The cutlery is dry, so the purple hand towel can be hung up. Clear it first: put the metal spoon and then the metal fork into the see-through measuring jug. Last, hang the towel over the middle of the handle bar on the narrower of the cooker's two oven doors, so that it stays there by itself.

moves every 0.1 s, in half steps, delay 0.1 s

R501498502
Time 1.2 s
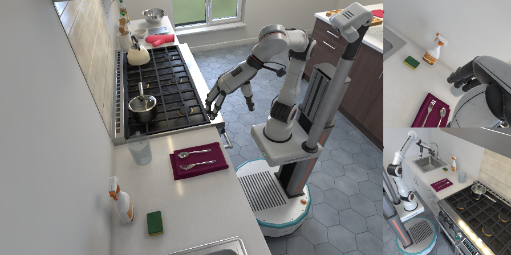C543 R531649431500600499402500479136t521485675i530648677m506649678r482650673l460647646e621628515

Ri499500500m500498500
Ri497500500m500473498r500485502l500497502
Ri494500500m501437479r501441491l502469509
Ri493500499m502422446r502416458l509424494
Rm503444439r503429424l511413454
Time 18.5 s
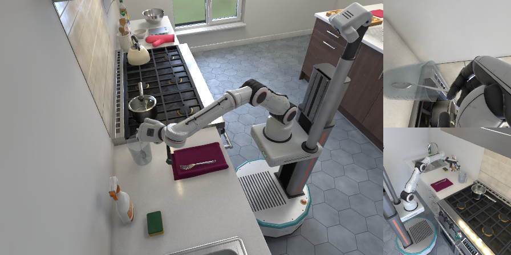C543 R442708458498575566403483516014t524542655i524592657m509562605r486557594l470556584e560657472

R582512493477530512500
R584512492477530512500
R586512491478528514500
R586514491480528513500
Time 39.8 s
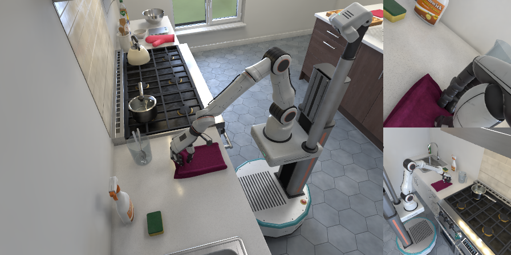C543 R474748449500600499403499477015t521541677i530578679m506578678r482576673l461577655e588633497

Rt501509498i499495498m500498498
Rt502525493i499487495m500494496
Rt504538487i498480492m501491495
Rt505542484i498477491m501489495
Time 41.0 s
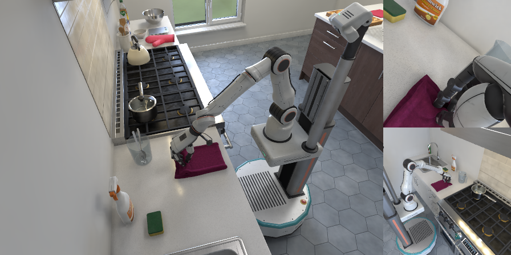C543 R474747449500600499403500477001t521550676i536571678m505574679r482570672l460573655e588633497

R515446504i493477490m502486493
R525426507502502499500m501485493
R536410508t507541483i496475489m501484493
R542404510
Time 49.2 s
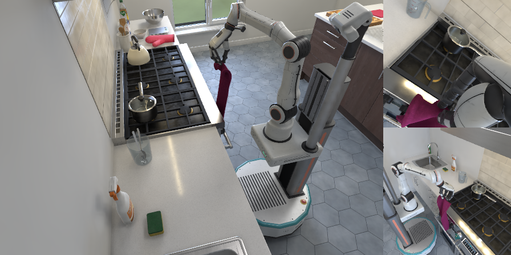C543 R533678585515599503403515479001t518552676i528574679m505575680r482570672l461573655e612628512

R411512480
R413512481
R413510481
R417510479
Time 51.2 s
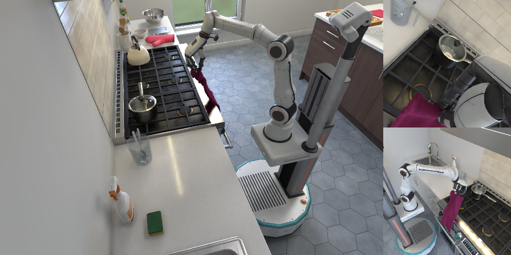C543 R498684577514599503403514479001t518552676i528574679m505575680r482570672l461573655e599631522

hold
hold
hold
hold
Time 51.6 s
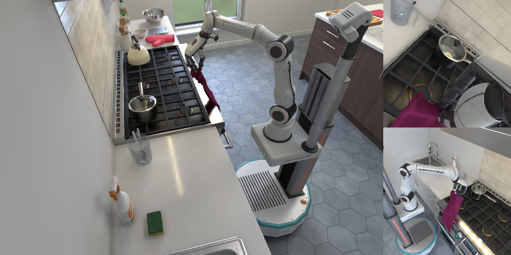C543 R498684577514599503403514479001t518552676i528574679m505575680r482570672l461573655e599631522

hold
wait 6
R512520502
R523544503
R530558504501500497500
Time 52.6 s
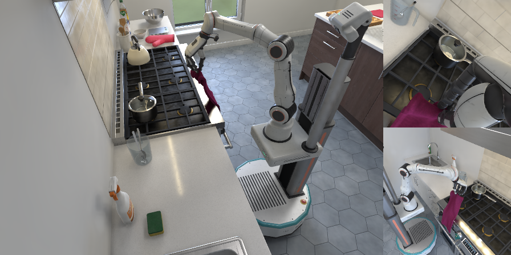C543 R499685577514599503403514479001t518552676i528574679m505575680r482570672l461573655e599630521

R535562505
R535566507
R535566507
R535568507501500497500
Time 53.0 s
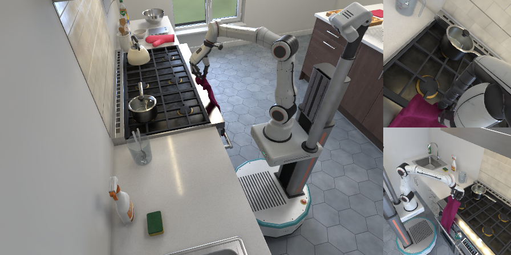C543 R506699578514599503403515479002t518552677i528574679m505575680r482570672l461573655e603629519

R535568505
R532566504501500497500i499474489
R535566507
R535566507
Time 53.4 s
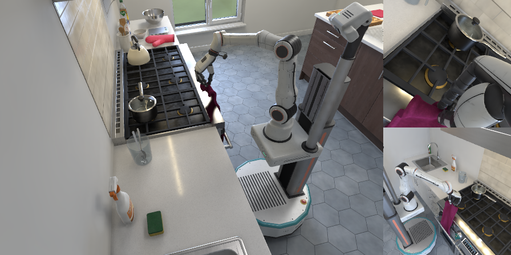C543 R513715580516599504403516479002t518552677i529574679m505575680r482570672l461573655e605629518

R539566505
R544564507
R550562509501500502500
R555560511500500504500
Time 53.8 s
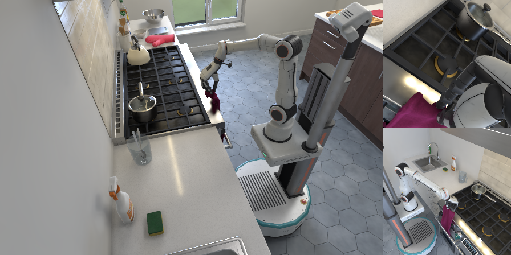C543 R522729582516599504404516479002t519551677i531573679m506575680r482570672l461573655e607629518

R562558513499500507500
R568552512499500507500
R575552513500500504500
R580550514499500503500
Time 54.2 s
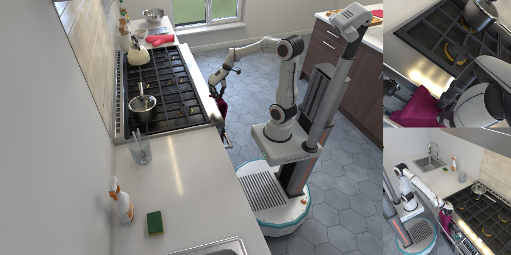C543 R534743585511599503403511479002t519551677i532573679m506575680r482570672l461573655e609629518

R588550517499500503500
R593550519500500500500
R595554518
R588562517500500496500
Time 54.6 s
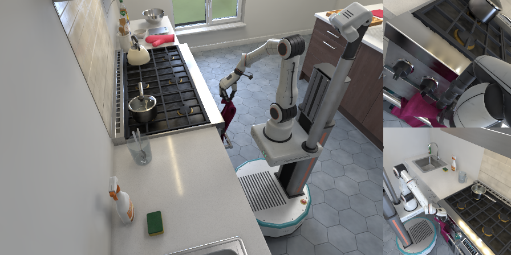C543 R553754589507600502402508480002t519552677i532573679m506575680r482570672l461573655e610629521

R581572515501500493500
R574582514
R566588511501498493500
R561592511501498493500
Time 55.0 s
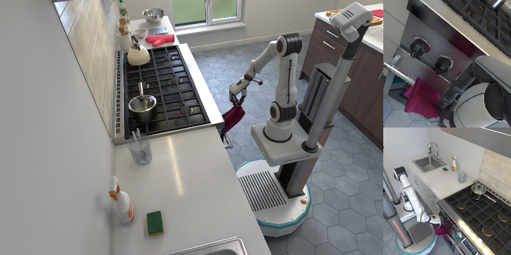C543 R571769592509600502402509480002t519551677i532573679m506575680r482570672l461573655e611631531

R554592509501500493500
R540598507501500493500
R519602505
R497606499505500496500
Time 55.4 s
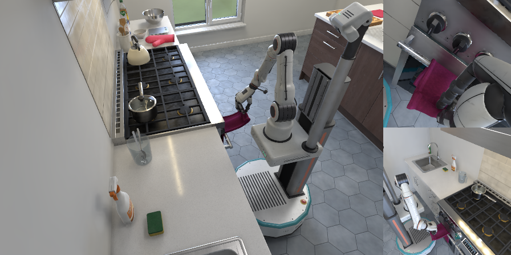C543 R582790595512599502403513480002t519551677i532573679m506575680r482570672l461573655e611638548

R482604493505500496500
R475596491503498492500
R471592493504498489500
R471586493506500489500
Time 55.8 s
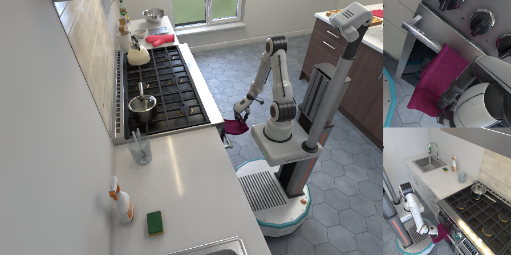C543 R580813594516599502404517479001t519551677i532573679m506574680r482570672l461573655e607650566

R473580492507500486500
R478564494506500489500
R483544496506498493500
R491522499
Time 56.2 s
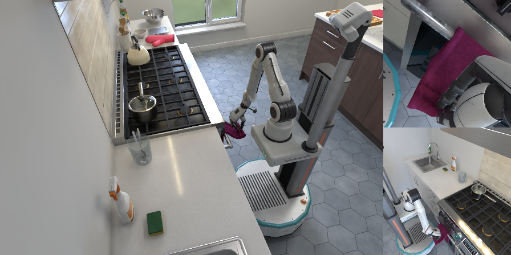C543 R576830593526596504406526480001t519551677i531573679m506574680r482570672l461573655e597661575

hold
hold
hold
hold
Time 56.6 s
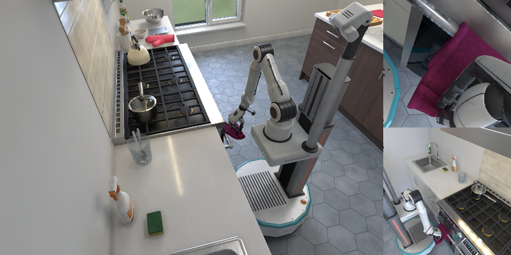C543 R575833593527596506406528480001t519551677i531573679m506574680r482570672l461573655e595663576

R499498498
R497498499
hold
hold
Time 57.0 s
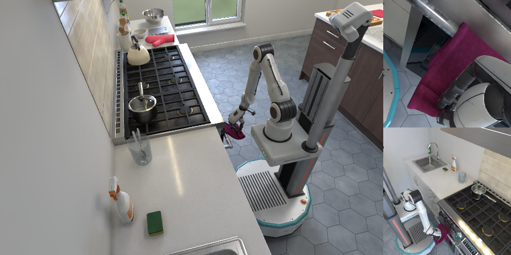C543 R574833593527596506406527480001t519551677i531573679m506574680r482570672l461573655e595663576

R499500498
hold
hold
hold
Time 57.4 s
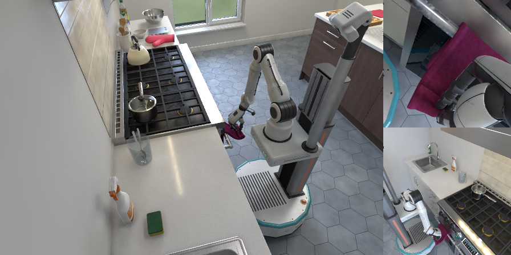C543 R574833593527596506406527480001t519551677i531573679m506574680r482570672l461573655e595663576

hold
hold
hold
hold
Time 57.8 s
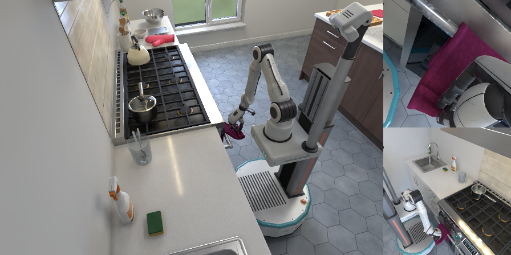C543 R574833593527596506406527480001t519551677i531573679m506574680r482570672l461573655e595663576

hold
hold
hold
hold
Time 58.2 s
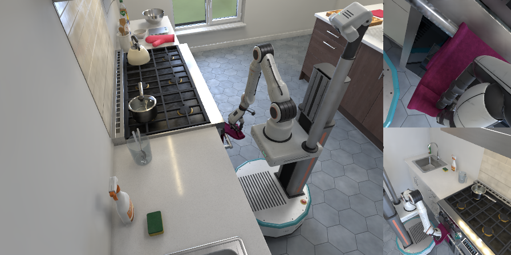C543 R574833593527596506406527480001t519551677i531573679m506574680r482570672l461573655e595663576

hold
hold
hold
hold
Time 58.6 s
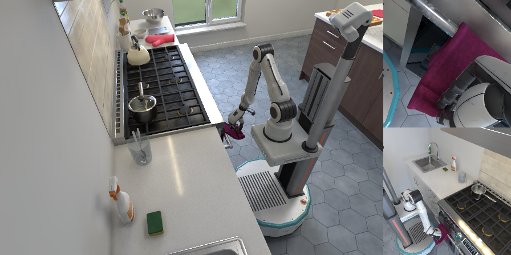C543 R574833593527596506406527480001t519551677i531573679m506574680r482570672l461573655e595663576

hold
hold
hold
hold
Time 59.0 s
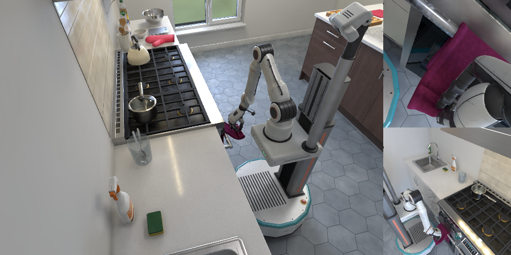C543 R574833593527596506406527480001t519551677i531573679m506574680r482570672l461573655e595663576

hold
hold
hold
hold
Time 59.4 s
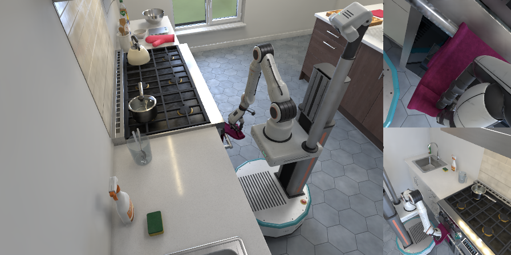C543 R574833593527596506406527480001t519551677i531573679m506574680r482570672l461573655e595663576

hold
hold
hold
hold
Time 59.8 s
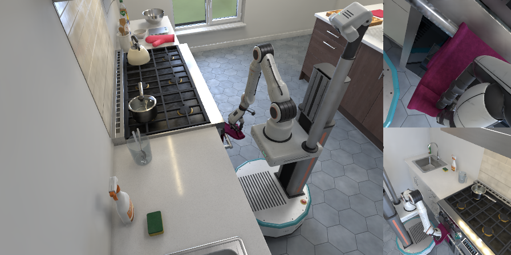C543 R574833593527596506406527480001t519551677i531573679m506574680r482570672l461573655e595663576

hold
hold
hold
hold
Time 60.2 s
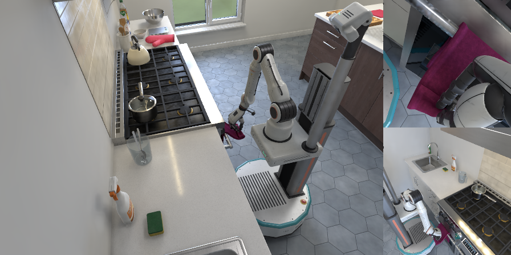C543 R574833593527596506406527480001t519551677i531573679m506574680r482570672l461573655e595663576

hold
Rt506540483i496478490m501486493r500501500l500501500
Rt504525491i498493497m500496496r500507501l499507500
Rt502503498i498509500m500511499r500515501l499515501
